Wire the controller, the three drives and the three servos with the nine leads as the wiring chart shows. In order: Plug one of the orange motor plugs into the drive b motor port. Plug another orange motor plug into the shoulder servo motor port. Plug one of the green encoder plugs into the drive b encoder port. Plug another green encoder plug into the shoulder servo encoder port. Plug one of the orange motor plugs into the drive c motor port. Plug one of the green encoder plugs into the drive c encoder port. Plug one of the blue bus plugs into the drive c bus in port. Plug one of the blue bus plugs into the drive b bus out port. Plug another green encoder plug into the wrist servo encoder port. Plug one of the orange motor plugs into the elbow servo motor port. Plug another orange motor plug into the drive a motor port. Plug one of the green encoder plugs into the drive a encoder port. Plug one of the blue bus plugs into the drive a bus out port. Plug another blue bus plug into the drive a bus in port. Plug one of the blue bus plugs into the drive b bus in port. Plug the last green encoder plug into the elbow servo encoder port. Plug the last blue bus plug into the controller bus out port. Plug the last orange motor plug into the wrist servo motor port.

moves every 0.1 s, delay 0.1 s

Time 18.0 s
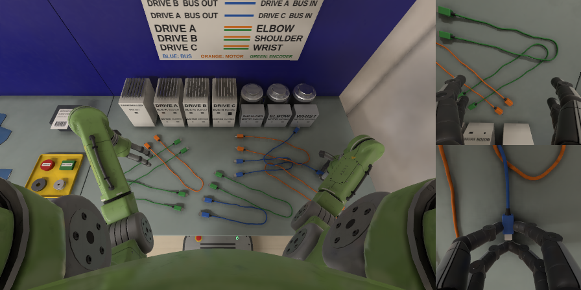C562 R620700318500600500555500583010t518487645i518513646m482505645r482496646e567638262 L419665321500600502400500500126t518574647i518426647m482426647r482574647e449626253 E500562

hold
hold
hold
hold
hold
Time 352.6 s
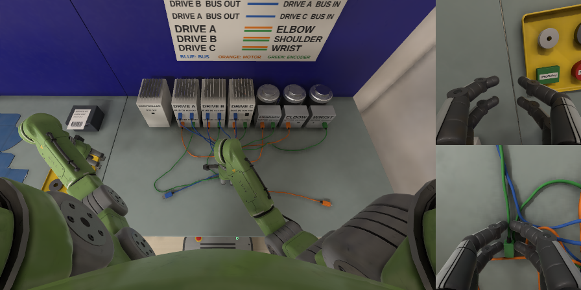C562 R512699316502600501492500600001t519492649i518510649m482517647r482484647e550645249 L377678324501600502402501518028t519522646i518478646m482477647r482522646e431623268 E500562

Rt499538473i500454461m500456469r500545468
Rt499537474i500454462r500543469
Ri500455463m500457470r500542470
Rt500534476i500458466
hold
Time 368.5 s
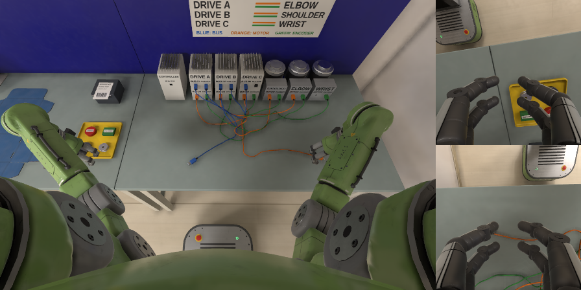C562 R601666324500600502400500500028t518478647i518522647m482522647r482478647e561621259 L378666323501600502402501518028t519522646i518478646m482477647r482522646e431619268 E500562

L505503527500490500500
L504504538500485500500
L505505543501480500500
L517505537501477501500
L531505526500476501500
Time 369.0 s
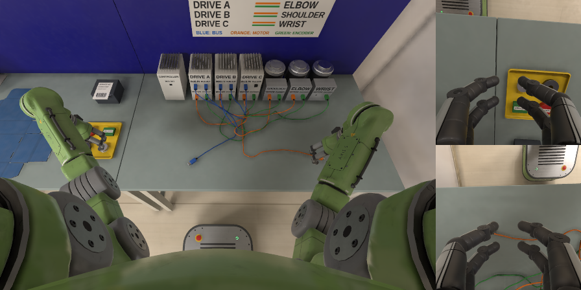C562 R601666324500600502400500500028t518478647i518522647m482522647r482478647e561621259 L381669340501600502400501491028t519522646i518478646m482477647r482522646e427615277 E500562

L539505517501475500500
L542505511501474500500
L541504509501474500500
L539504508500474500500
L539505508500473499500
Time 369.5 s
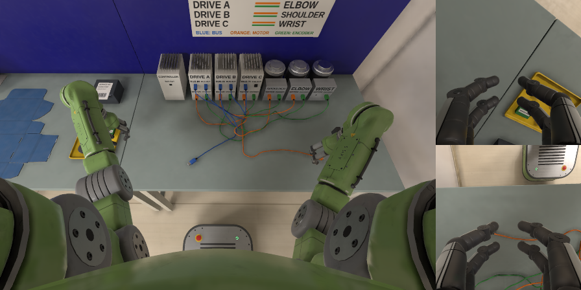C562 R601666324500600502400500500028t518478647i518522647m482522647r482478647e560621259 L401672349498600502416500446028t519522646i518478646m482477647r482522646e435615279 E500562

L538506507500473499500
L538505506500473500500
L538504505500473500500
L538504503500473499500
L539504503501473499500
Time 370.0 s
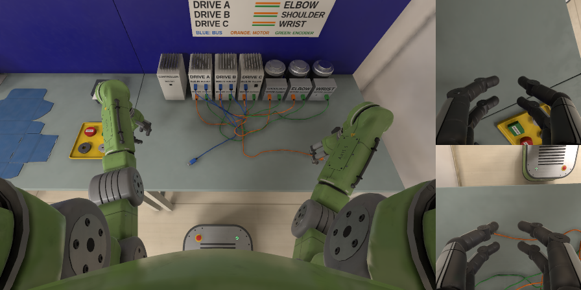C562 R601666324500600502400500500028t518478647i518522647m482522647r482478647e560621259 L420675352497600501449499414028t519522646i518478646m482477647r482522646e443614278 E500562

L538505502501473499500
L538504501500473499500
L539505498500474499500
L540505497500474500500e512500497
L539505491500474500500e511502494
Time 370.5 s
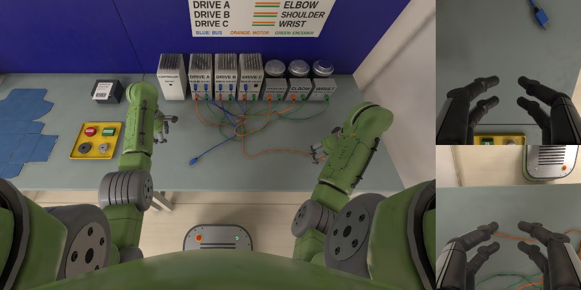C562 R601666324500600502400500500028t518478647i518522647m482522647r482478647e560621259 L444678354497600500502500400028t519522646i518478646m482477647r482522646e450612277 E500562

L537504485500474499500
L533504475500475499500
L529505466500476499500e505506471
Re501500501 L529505463500478499500e504513469
Re500498501 L531505466500480499500e503513473
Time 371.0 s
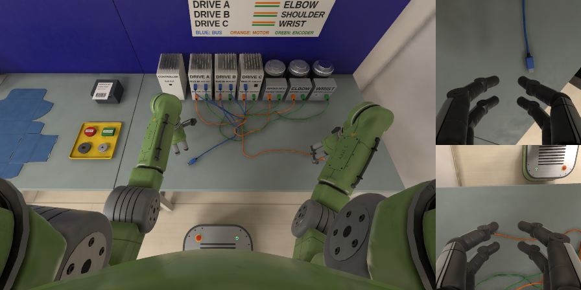C562 R601666324500600502400500500028t518478647i518522647m482522647r482478647e560621259 L461680344498600499543500410028t519522646i518478646m482477647r482522646e455613267 E500562

L526504480500486499500
L519504494499492500500
L510502501
hold
L499500499500500499500
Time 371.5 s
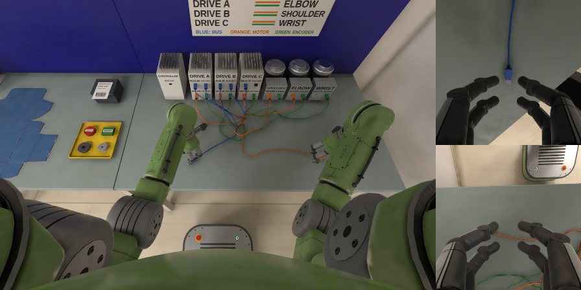C562 R601665324500600502400500500028t518478647i518522647m482522647r482478647e560619259 L473681335498600499562500422028t519522646i518478646m482477647r482522646e456615261 E500562

hold
L500500499
L504508503
L509519507
L512527509500499500500
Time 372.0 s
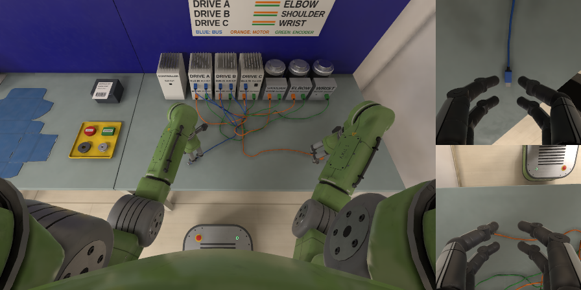C562 R601665324500600502400500500028t518478647i518522647m482522647r482478647e560619259 L474684337498600498563500422028t519522646i518478646m482477647r482522646e457616262 E500562

L511530508
L507527504
L502521501
L500515499
L499509498
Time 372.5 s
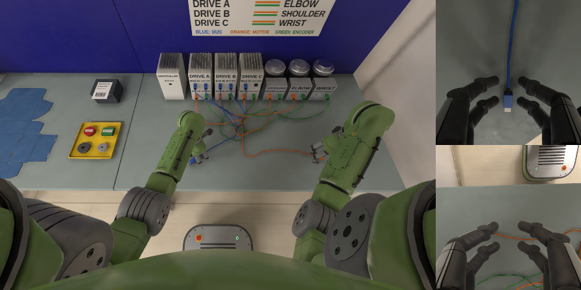C562 R601665324500600502400500500028t518478647i518522647m482522647r482478647e560619258 L478697339498600498563499423028t519522646i518478646m482477647r482522646e459620267 E500562

L500504499
hold
hold
L499499499
Lt500498500i500503500m500503500r500498500
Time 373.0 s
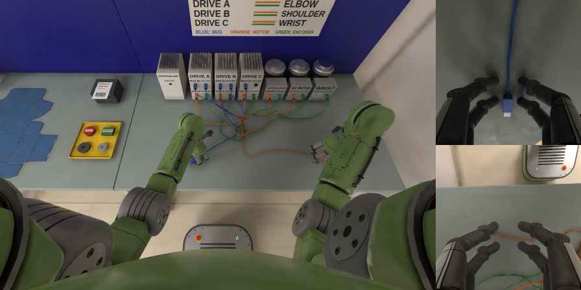C562 R601665324500600502400500500028t518478647i518522647m482522647r482478647e560619259 L478700339498600498563500423028t519522646i518478646m482477647r482522646e459621268 E500562

Lt500496500i500505500m500506500r500495500
Lt500496500
Lt500496500i500505500m500506500r500495500
Lt500496500i500505500m500506500r500495500
Lt500496500i500505500m500506500r500495500
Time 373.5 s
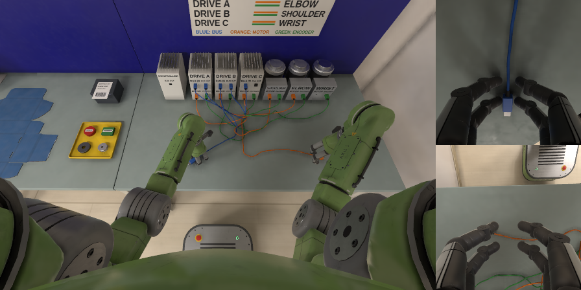C562 R601665324500600502400500500028t518478647i518522647m482522647r482478647e560619259 L478700339498600498563500423017t519517646i518483647m482484647r482517646e459621267 E500562

Lt500496500i500505500m500506499r500495500
Lt500496500i500505500m500501499r500500499
Lt500496500i500505500r500500499
Lt500496500i500505500
Lt500496500i500505500
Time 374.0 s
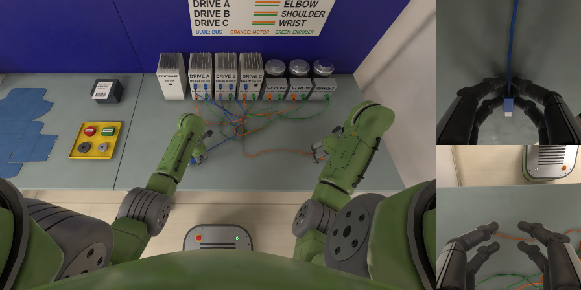C562 R601665324500600502400500500028t518478647i518522647m482522647r482478647e560619259 L478700339498600498563500423004t519511646i518490647m482485647r482517647e459621267 E500562

Lt500496500i500505500r500499500
Lt500496500i500505500r500500501
Lt500495500i500506499r500500501
Lt500494500i500507499r500499500
Lt500493499r500499499
Lt500491496i500513494m500509497r500488496
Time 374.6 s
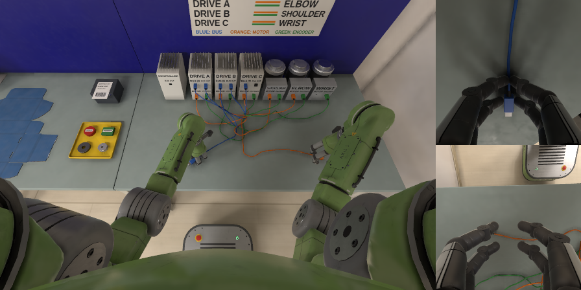C562 R601665324500600502400500500028t518478647i518522647m482522647r482478647e560619259 L478700339498600498563500423000t519508648i518493648m482485647r482517647e459621267 E500562

Lt500478487i500530481m500528486r500470486
Lt499468478i500544465m500541473r500457473
Lt500465476i500547461m500544469r500455469
Lt500469477i500545462
Lt500470478
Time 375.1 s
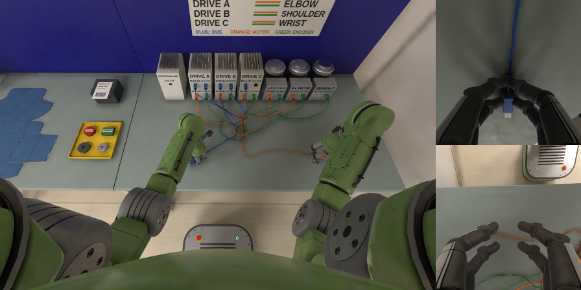C562 R601665324500600502400500500028t518478647i518522647m482522647r482478647e560619259 L478700339498600498563500423000t519503646i518496647m482487646r482513646e459621267 E500562

hold
L499500500t500470479
hold
hold
hold
L499490499
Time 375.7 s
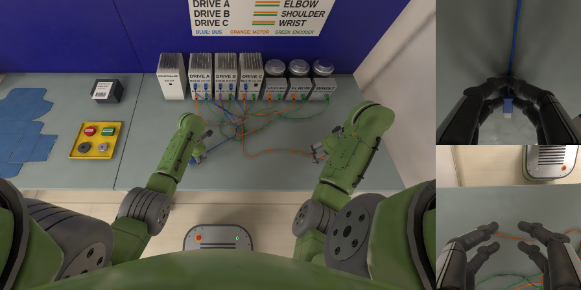C562 R601665324500600502400500500028t518478647i518522647m482522647r482478647e560619259 L478700340498600498563500423000t519503646i518494648m482487646r482513646e459621268 E500562

L498480499
L495469500500504500500
L492464500500509500500
L490470500500518500500
L489480500499526500500
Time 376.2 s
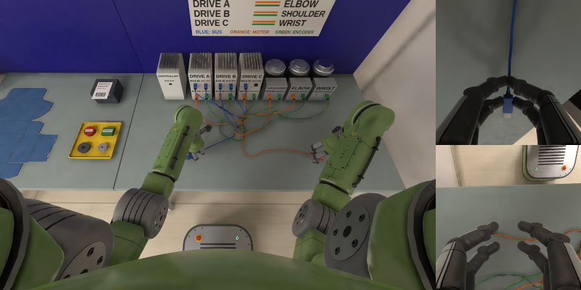C562 R601665324500600502400500500028t518478647i518522647m482522647r482478647e560619259 L477690340498600499560500420000t519503646i518494648m482487646r482513646e458617266 E500562

L489487501499529500500
L488489501500527500500
L489490500500522500500
L492492500500515500500
L495495500500508500500
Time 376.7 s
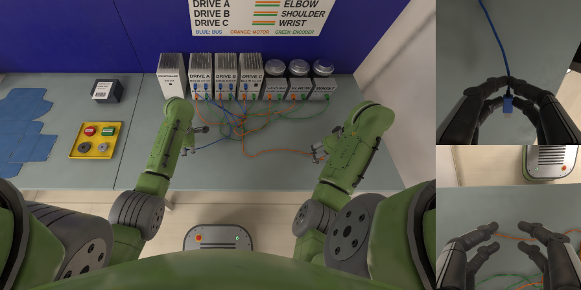C562 R601665324500600502400500500028t518478647i518522647m482522647r482478647e560619259 L471681340498600500518500402000t519503646i518494648m482487646r482513646e457616265 E500562

hold
hold
hold
hold
B506501500
B517503500
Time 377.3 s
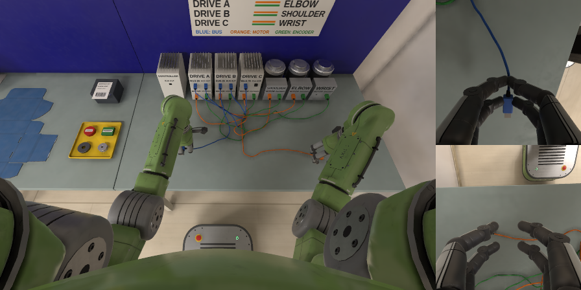C562 R601665324500600502400500500028t518478647i518522647m482522647r482478647e560619259 L469679341498600500507500400000t519503646i518494648m482487646r482513646e456616265 E500562

B530506500
L499502504499500500500 B540508500
B546509500
B547509500
B544509500
